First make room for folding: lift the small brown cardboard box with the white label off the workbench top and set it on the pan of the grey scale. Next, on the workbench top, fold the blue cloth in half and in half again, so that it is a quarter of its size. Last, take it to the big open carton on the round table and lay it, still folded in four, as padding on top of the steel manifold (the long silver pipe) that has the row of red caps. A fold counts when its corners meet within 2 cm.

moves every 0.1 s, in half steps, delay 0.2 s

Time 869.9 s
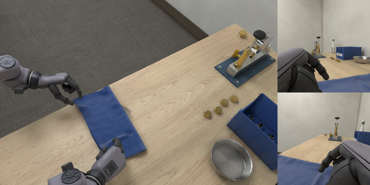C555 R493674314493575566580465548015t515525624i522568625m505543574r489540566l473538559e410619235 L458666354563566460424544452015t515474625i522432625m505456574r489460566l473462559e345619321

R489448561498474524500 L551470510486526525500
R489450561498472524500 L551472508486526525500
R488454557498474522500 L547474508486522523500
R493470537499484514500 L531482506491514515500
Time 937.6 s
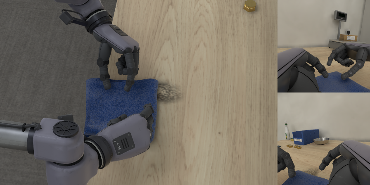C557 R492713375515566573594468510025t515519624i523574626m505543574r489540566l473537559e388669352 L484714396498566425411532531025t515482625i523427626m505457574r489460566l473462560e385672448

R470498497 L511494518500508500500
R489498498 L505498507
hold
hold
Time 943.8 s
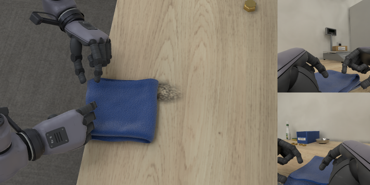C557 R464717379525567569592461504024t515519624i523574626m505543574r489540566l473537559e354671359 L467718404510560420422554532024t515481625i523427626m505457574r489460566l473462560e372672463

L489502512
L495500506
hold
hold
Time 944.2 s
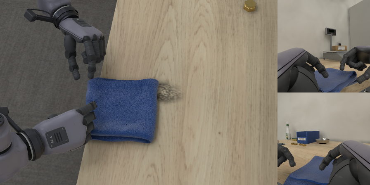C557 R464717379525567569592461504024t515519624i523574626m505543574r489540566l473537559e354671359 L463719407509560420422554532024t515481625i523427626m505457574r489460566l473462560e368672466

hold
L510504509
L521508516499498499500
L526508510
L521506495
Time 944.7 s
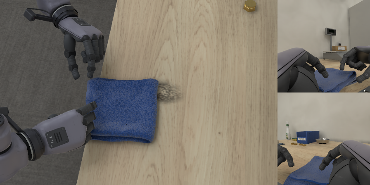C557 R464717379525567569592461504024t515519624i523574626m505543574r489540566l473537559e354671359 L463719407509560420422554532024t515481625i523427626m505457574r489460566l473462560e369672467

L518504484
L517502481
L515500487
L512496489
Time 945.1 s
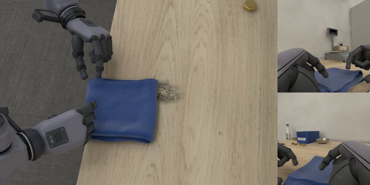C557 R464717379525567569592461504024t515519624i523574626m505543574r489540566l473537559e354671359 L468720407510559420422555531024t515481625i523427626m505457574r489460566l473462560e374671466

L508496491
L509492490
L509490490
L509486490
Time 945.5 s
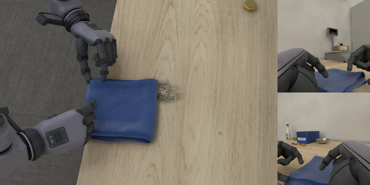C557 R464717379525567569592461504024t515519624i523574626m505543574r489540566l473537559e354671359 L471720405510559420422555531024t515481625i523427626m505457574r489460566l473462560e377671464

L509488490
L511490488
L512494489
L511496491
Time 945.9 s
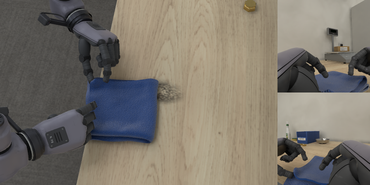C557 R464717379525567569592461504024t515519624i523574626m505543574r489540566l473537559e354671359 L473717403510559420422555531024t515481625i523427626m505457574r489460566l473462560e377671462

hold
hold
hold
L500502497501502501500t500497500i500502500
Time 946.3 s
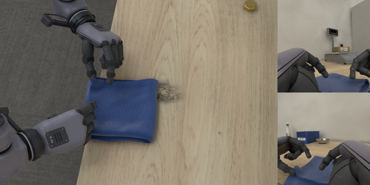C557 R464717379525567569592461504024t515519624i523574626m505543574r489540566l473537559e354671359 L475716401510559420422555531024t515481625i523427626m505457574r489460566l473462560e379671461

Lt500493500i499505500
L500502497
L496504502t500494500i499505500
L493506502t500494500i499505500
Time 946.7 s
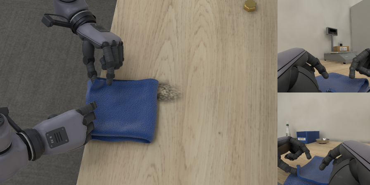C557 R464717379525567569592461504024t515519624i523574626m505543574r489540566l473537559e354671359 L475717400509560420422554532019t515477625i523430626m505457574r489460566l473462560e380671460

L494504503t500494500i499505500
L496504502t500494500i499505500
L494502503t500494500i499505500
L493504502t500494500i499506500
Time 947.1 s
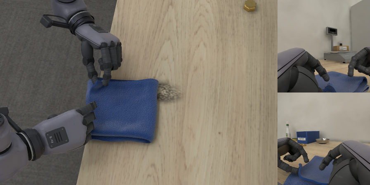C557 R464717379525567569592461504024t515519624i523574626m505543574r489540566l473537559e354671359 L474718401509560420422554532009t515470625i522436626m505457574r489460566l473462560e379671461

L494504503t500494500i499506500
L496504502t500494500i499506500
L494504503t500494500i499506500
L493504502t500493499i499506499
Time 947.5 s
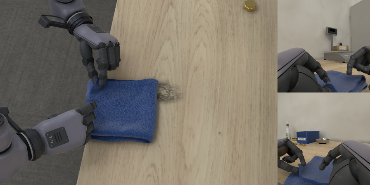C557 R464717379525567569592461504024t515519624i523574626m505543574r489540566l473537559e354671359 L472718401509560420422554532000t515463625i521443626m505457574r489460566l473462560e378671461

L494504503t500492499i499507498
L496502502499500501500i499508498
L496502502t501493498
Lt502488496i499513496m500500498r500500498l500500498
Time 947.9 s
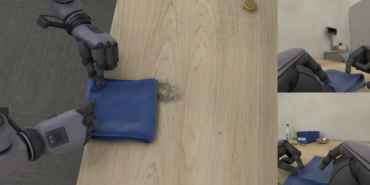C557 R464717379525567569592461504024t515519624i523574626m505543574r489540566l473537559e354671359 L471719402509560420422554532000t514460626i521445627m505457574r489460566l473462560e377671462

Lt502483494i498518493m500500497r500500497
Lm500500497l500500497
Li499516494m500500497r500500497
Lm500500497r500500497l500500498
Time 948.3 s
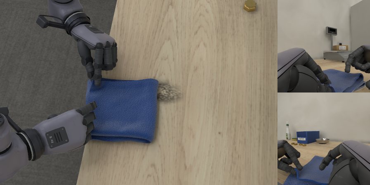C557 R464717379525567569592461504024t515519624i523574626m505543574r489540566l473537559e354671359 L471719402509559420422554531000t514461626i521447626m505457572r489460564l473462558e377671462

Lm500500497l500500498
Lm500500497r500500497l500500498
R501500501500500497500 L500498500m500500497l500500498
R503502503504500490500 L497492506498500493500m500500497r500499497l500499498
R507504504503500484500 L495486512495500487500m500500497r500499497l500499498
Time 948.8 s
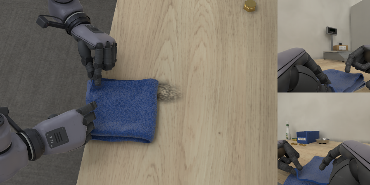C557 R464717379525567569592461504024t515519624i523574626m505543574r489540566l473537559e354671359 L471719402509559420422554531000t514461626i521447626m505457568r489460560l473462555e377671462

R510506507502500489500 L494484513492500485500m500500497l500499498
R515504508 L496484513491500486500m500499498r500499498l500499498
R515504508 L499486510494500489500
R512504505 L499488507495500493500m500499499r500498499l500499499
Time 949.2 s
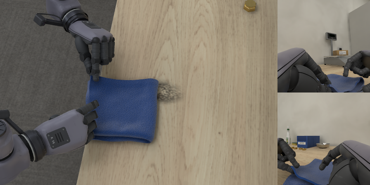C557 R466718380531564570589454503024t515519624i523574626m505543574r489540566l473537559e355671358 L470716404514555418427561529000t514461626i521447626m505456564r488459557l473461552e376671465

R506504503 Lr500499500
L499498501499500499500
hold
hold
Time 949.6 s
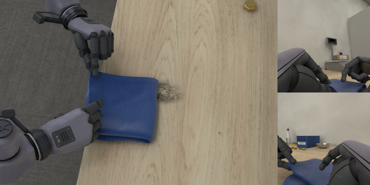C557 R468718381531564570589454503024t515519624i523574626m505543574r489540566l473537559e358671358 L470714405516553417429565527000t514461626i521447626m505455563r488457556l472460551e375671467

hold
L499500504
L498498509
L498498511
L498500509
L499500504
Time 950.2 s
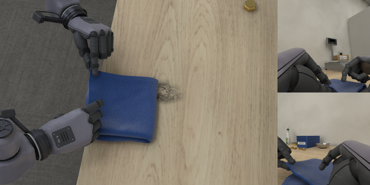C557 R468718381531564570589454503024t515519624i523574626m505543574r489540566l473537559e358671358 L470714406516553417429565527000t514461626i521447626m505455563r488457556l472460551e375671468

hold
hold
hold
L497508503497500494500
L493516505494498489500
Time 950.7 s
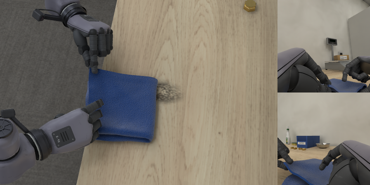C557 R468718381531564570589454503024t515519624i523574626m505543574r489540566l473537559e358671358 L469714407516553417429565527000t514461626i521447626m505455563r488457556l472460551e375671469

L490524508494498486500
L489524506494498486500
L492524506495498487500
L493520505497498492500
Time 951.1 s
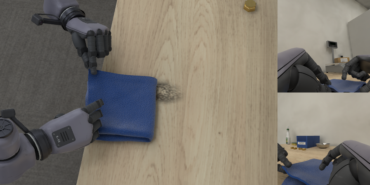C557 R468718381531564570589454503024t515519624i523574626m505543574r489540566l473537559e358671358 L468717408520549415433570525000t514461626i521447626m505455563r488457556l472460551e377671470

L494514503
L497504500499500499500
L500500500
hold
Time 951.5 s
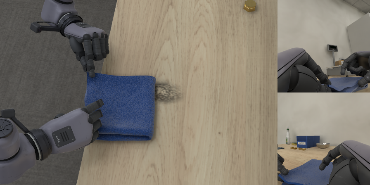C557 R468718381531564570589454503024t515519624i523574626m505543574r489540566l473537559e358671358 L467721409524545414438575522000t514461626i521447626m505455563r488457556l472460551e380670470

hold
hold
L503500500501500499500
L506500497501498499500t502488496i499511496m500500502r500501501l500500501
L506498497t501500498i500499499m500501506r500502506l500501504
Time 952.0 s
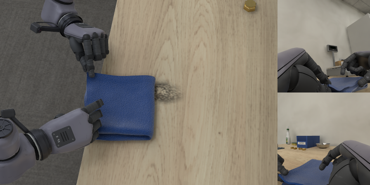C557 R468718381531564570589454503024t515519624i523574626m505543574r489540566l473537559e358671358 L467721409524545414438575522000t514461626i521447626m505455563r488457556l472460551e380670470

L504496498t501510499i501489500m500501510r500501507l501502506
L504496498t501511499i501483501m500501509r500500507l500501505
L504496498t502511499i502482499m500500506r500501505l500501504
L504494498t501505500i501494499l500501503
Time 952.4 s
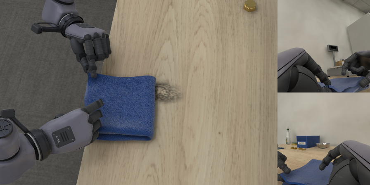C557 R468718381531564570589454503024t515519624i523574626m505543574r489540566l473537559e358671358 L468720408525545415438576522000t514466625i521444627m505457570r488459562l473462556e380670470

L504494498t500502500
hold
L503498500
L497500506t500499500i500501500
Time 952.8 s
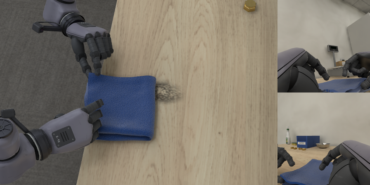C557 R468718381531564570589454503024t515519624i523574626m505543574r489540566l473537559e358671358 L469719408525545415438576522013t515473625i522433626m505456574r489460566l473463559e381670470

L492502512
L488506516
L485504516
L482500516
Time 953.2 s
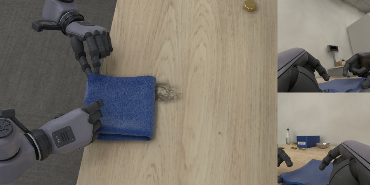C557 R468718381531564570589454503024t515519624i523574626m505543574r489540566l473537559e358671358 L468719409525545415438576522012t515473625i522434626m505456574r489460566l473463559e380670470

L477496517
L474492514
L474490508
L485492502
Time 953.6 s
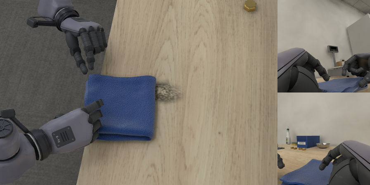C557 R468718381531564570589454503024t515519624i523574626m505543574r489540566l473537559e358671358 L464719413526545415438576522012t515473625i522435626m505456574r489460566l473463559e376671473

L494496500
R501500501
hold
L499502499t500501500i500499500
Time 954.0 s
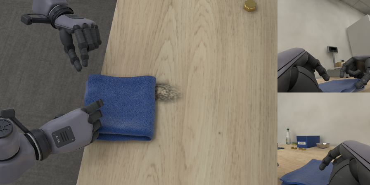C557 R468718381531564570589454503024t515519624i523574626m505543574r489540566l473537559e358671358 L462718413526545415438576522012t515473625i522435626m505456574r489460566l473463559e371671475

L494508495501496499500t500505500i501495500
L492516490504490496500t500508500i501492500
L491522486504486493500t500511500i501490500
L492522485504484493500t500509500i501491500
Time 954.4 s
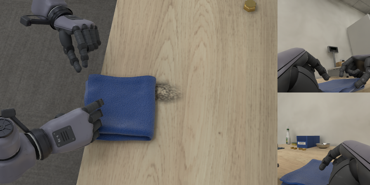C557 R468718381531564570589454503024t515519624i523574626m505543574r489540566l473537559e358671358 L461719413527546415438576521016t515475625i522432626m505456574r489460566l473463559e371671474

L496520483504484493500
L499520483504486493500
L504516487504486493500
L505510488504486493500
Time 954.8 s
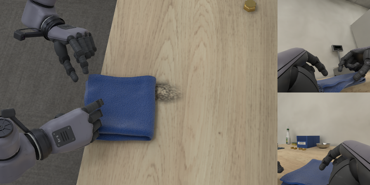C557 R468718381531564570589454503024t515519624i523574626m505543574r489540566l473537559e358671358 L460723410539546420440579517031t515485625i523422626m505456574r489460566l473463559e369672471

L507506490
L510502492501496499500
hold
L504498498
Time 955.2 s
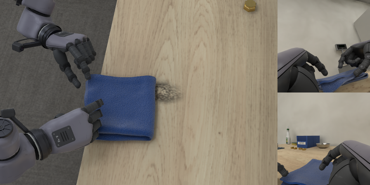C557 R468718381531564570589454503024t515519624i523574626m505543574r489540566l473537559e358671358 L461725408546546424442580514031t515485625i523421626m505456574r489460566l473463559e369672468

hold
hold
hold
L510502498
L518502495499498499500
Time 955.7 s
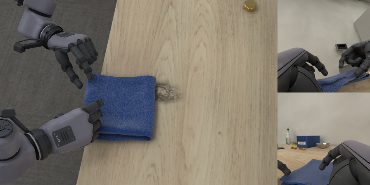C557 R468718381531564570589454503024t515519624i523574626m505543574r489540566l473537559e358671358 L463725407547546425442581514031t515485625i523421626m505456574r489460566l473463559e370672467

L521498492
L518494492
L511488494
L508480497
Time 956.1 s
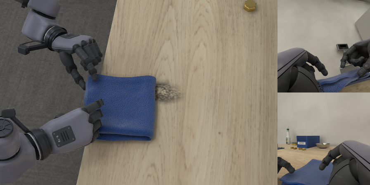C557 R468718381531564570589454503024t515519624i523574626m505543574r489540566l473537559e358671358 L466725406548545425443581513031t515485625i523421626m505456574r489460566l473463559e373672466

L504476498
L501476499500502500500
L503478497502504507500
L508480497501508514500
